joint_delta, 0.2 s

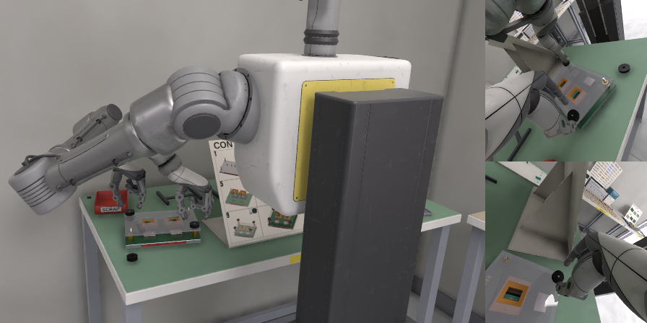R joints 92 0 -101 72 -70 97 21, 399 104 82, 0 0 -100, -43 -90 0, 22, tips 14 24 134, 17 78 135, 7 47 80, -11 43 71. L joints 38 46 -31 100 97 -98 -75, 548 241 81, 0 0 -100, 55 83 0, 22, tips 14 -24 134, 16 -78 136, 7 -46 79, -11 -43 71. Torso joints 816. Base. Camera -638 564 589, 83 -48 -30, -49 -87 4

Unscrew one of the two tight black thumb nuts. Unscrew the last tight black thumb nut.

R492493494488495496495499t500500500i500499500m500500499r500500500 L497494495490492505491499t500500500i500501500m500499500r500500500 B500500500
